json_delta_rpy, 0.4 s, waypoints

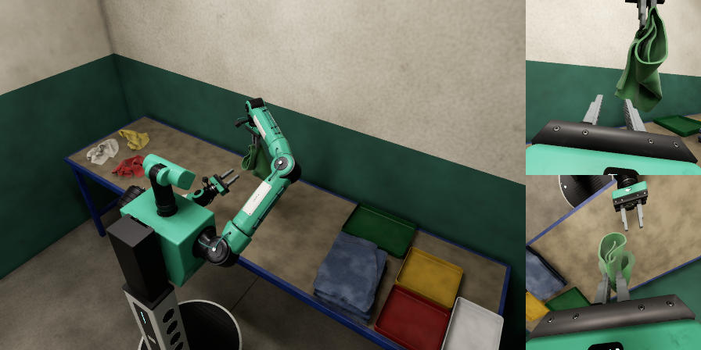R 606 -33 482, 0 0 -100, 34 94 0, 11. L 559 76 284, 88 -34 33, -31 -94 -15, 40. Base. Camera -572 -878 1470, 64 44 -63, 56 -83 0

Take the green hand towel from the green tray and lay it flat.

{"right": {"position": {"x": -0.4, "y": -0.3, "z": -0.2}, "rotation": {"roll": -0.2, "pitch": 0.0, "yaw": 0.6}, "grip": 0.06}, "left": {"position": {"x": 2.6, "y": -9.7, "z": 3.8}, "rotation": {"roll": 2.9, "pitch": -4.5, "yaw": 8.6}, "grip": 0.30}, "base": {"forward": -0.1, "left": 0.3, "turn_left": 0.0}}
